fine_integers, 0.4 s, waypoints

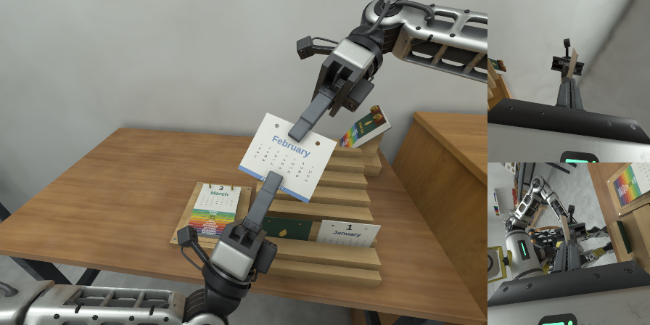R 362 -206 313, -26 76 -59, 56 -38 -73, 1. L 331 -155 262, 41 -64 65, -56 38 73, 1. Base. Head -21 37. Camera 121 -31 475, 75 -28 -60, -35 -94 0
36240,-20621,31341,-20533,-8087,-560,118,33055,-15454,26201,8807,1323,7895,92,0,0,0,-3602,6419

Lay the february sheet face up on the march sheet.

36235,-20606,31342,-20530,-8084,-558,1818,33053,-15429,26164,8824,1318,7889,37,-10,-1,2,-3584,6415
